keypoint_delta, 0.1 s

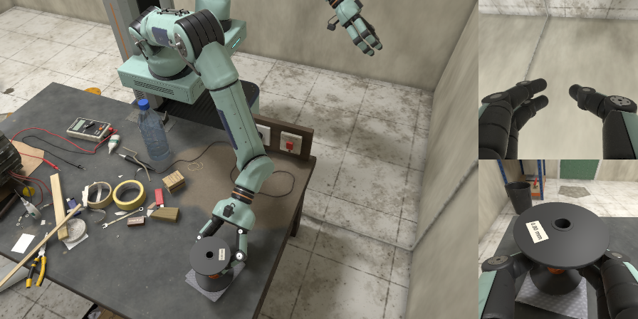R -105 850 386, -42 49 -76, -87 1 49, 27, tips 0 -26 176, 15 23 178, -15 25 178. L 421 633 1038, 62 58 -54, 47 28 84, 34, tips 0 29 177, 15 -27 178, -15 -28 178. Camera 1305, -3 75 66, 100 4 0

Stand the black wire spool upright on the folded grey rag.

R500500500496501502504500498t500499500 L500500500498499496502501504t500501500i500499500m500500500
